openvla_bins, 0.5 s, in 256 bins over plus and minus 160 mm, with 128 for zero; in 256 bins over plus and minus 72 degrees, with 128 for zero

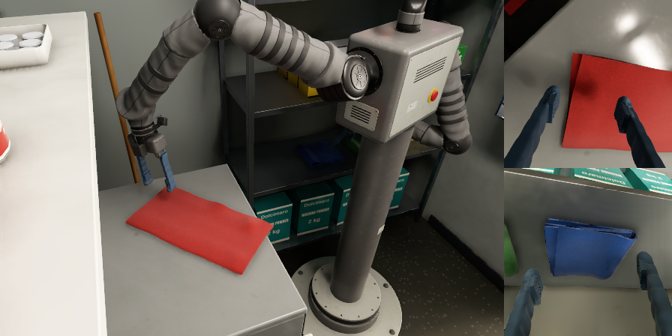R 411 -123 1671, -31 49 81, -76 39 -52, 124. L -275 42 1068, 10 83 55, 88 19 -43, 74. Camera 1037, 0 -80 -60

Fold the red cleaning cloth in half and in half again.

128 128 128 128 128 128 255 129 145 141 128 127 127 152
